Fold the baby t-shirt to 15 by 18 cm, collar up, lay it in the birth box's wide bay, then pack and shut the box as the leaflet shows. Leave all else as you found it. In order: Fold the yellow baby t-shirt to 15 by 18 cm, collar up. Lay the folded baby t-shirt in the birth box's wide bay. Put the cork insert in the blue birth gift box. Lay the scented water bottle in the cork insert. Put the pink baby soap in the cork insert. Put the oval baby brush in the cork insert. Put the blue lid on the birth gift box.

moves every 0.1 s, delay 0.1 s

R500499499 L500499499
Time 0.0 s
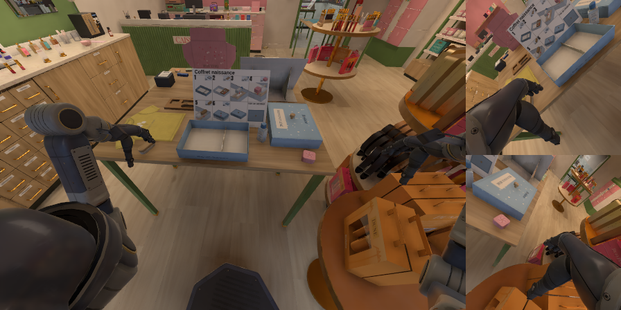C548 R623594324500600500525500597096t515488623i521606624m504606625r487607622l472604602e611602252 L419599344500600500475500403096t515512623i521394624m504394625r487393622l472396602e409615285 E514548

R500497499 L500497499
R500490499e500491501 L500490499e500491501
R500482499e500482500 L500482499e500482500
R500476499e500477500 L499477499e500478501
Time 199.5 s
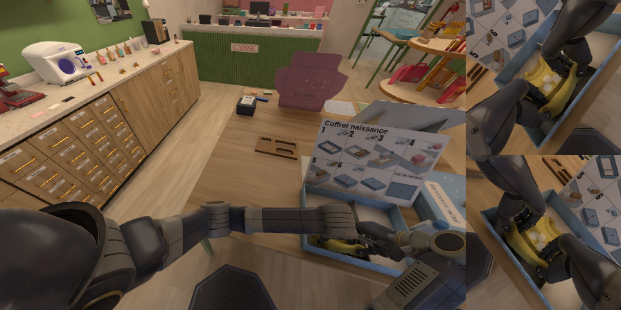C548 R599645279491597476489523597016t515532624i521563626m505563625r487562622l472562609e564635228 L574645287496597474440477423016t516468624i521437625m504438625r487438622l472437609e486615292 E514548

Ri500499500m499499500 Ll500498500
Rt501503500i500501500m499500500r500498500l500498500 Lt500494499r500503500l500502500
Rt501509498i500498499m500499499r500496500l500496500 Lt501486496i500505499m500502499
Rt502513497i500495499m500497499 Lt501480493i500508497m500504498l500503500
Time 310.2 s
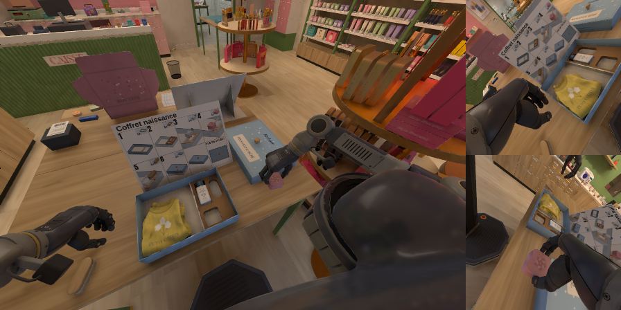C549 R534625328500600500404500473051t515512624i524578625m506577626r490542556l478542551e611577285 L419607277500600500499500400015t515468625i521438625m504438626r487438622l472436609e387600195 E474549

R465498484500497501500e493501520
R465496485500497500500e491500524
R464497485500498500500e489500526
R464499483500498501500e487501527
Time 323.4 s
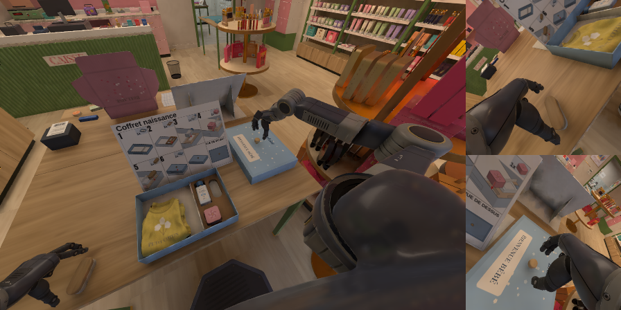C549 R530617388500600500458500591058t515510624i524583625m506583625r490541566l478539560e600565310 L383640259500600500504500400096t515512623i524394624m507394625r490460566l478461560e435633204 E474549

L500513498
L500511499
L500509498
L500508498e508502509
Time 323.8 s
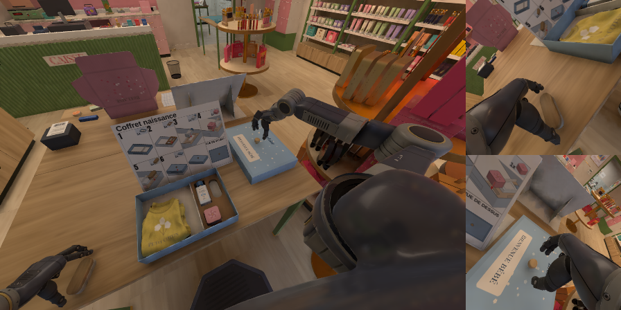C549 R530618388500600500458500591058t515510624i524583625m506583625r490541566l478539560e600565310 L383645259500600500504500400096t515512623i524394624m507394625r490460566l478461560e440634207 E474549

L500506499e506502509
hold
hold
hold
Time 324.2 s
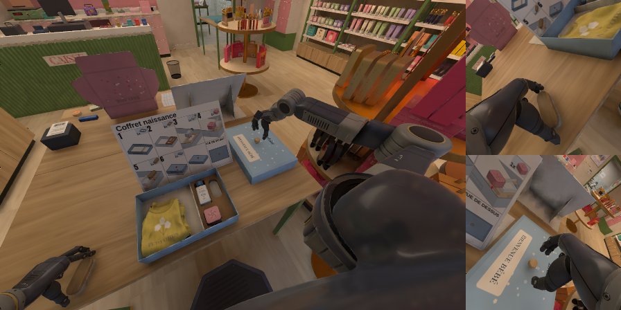C549 R530617388500600500458500591058t515510624i524583625m506583625r490541566l478539560e600565310 L383647259500600500504500400096t515512623i524394624m507394625r490460566l478461560e441634210 E474549

Lt500495501i500504501m500505500
hold
Li500506501m500505500
Lt499493500i500505500m500505500
Li500505500m500505500
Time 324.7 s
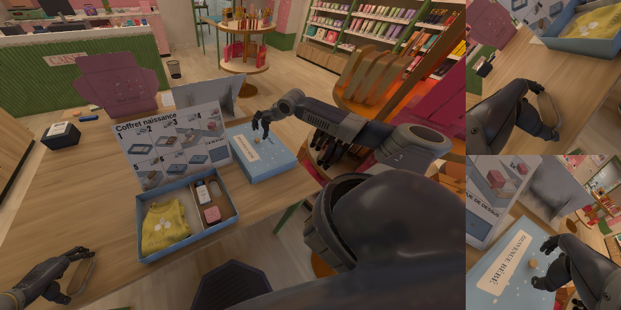C549 R530617388500600500458500591058t515510624i524583625m506583625r490541566l478539560e600565310 L383647259500600500504500400092t515507624i523400626m507400625r490460566l478461560e441634210 E474549

Lt500494500i500504500m500505500
Lt500501500i500499500m500505500
L500500499m499500500
Lt500491501i500504501m500502500r500499499
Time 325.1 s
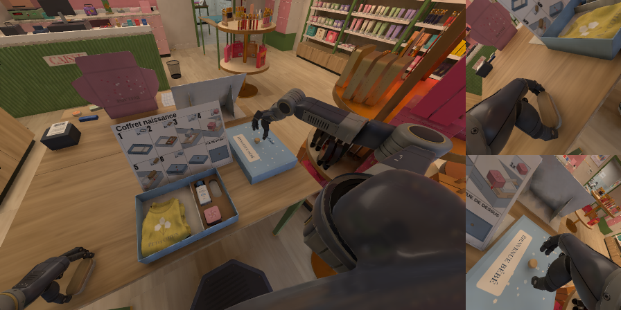C549 R530617388500600500458500591058t515510624i524583626m506583625r490541566l478539560e600565310 L383647259500600500504500400087t515505624i524402625m506405625r490460566l478461560e441634210 E474549

Lt500483501i500508501m500503500r500500497l501500497
Lt501480501i500510501m500508500
Lt501483501r500500497
Lr500500497l501500497
